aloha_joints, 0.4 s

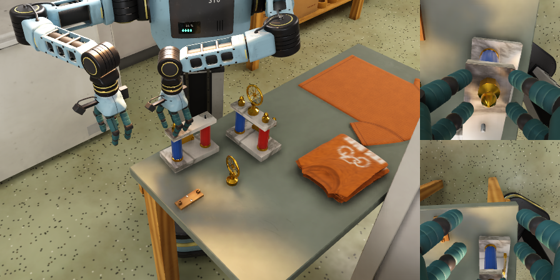R joints 99 67 -95 113 -85 92 16, 436 -281 240, 0 0 -100, -87 -49 0, 49, tips 19 -33 131, 19 33 131, -19 32 131, -19 -32 131. L joints 93 -5 -101 91 -88 79 -51, 341 -117 159, 0 0 -100, -83 -55 0, 33, tips 18 25 131, 19 -24 131, -19 -24 131, -19 24 131. Torso joints 762. Base. Camera 1320 -154 985, -73 11 -67, 15 99 0
[1.617, -0.089, -1.759, 1.592, -1.531, 1.378, -0.883, 0.30, 0.018, 0.025, 0.131, 0.019, -0.024, 0.131, -0.019, -0.024, 0.131, -0.019, 0.024, 0.131, 1.727, 1.169, -1.650, 1.969, -1.490, 1.609, 0.287, 0.44, 0.019, -0.033, 0.131, 0.019, 0.033, 0.131, -0.019, 0.032, 0.131, -0.019, -0.032, 0.131, 0.762, 0.000, 0.000, 0.000]

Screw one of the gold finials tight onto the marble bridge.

[1.630, -0.090, -1.767, 1.593, -1.515, 1.369, 0.131, 0.29, 0.018, 0.025, 0.131, 0.019, -0.025, 0.132, -0.019, -0.024, 0.132, -0.019, 0.024, 0.131, 1.704, 1.170, -1.621, 1.970, -1.496, 1.619, 0.288, 0.45, 0.019, -0.033, 0.131, 0.019, 0.032, 0.132, -0.019, 0.032, 0.131, -0.019, -0.032, 0.131, 0.761, 0.000, 0.000, 0.000]
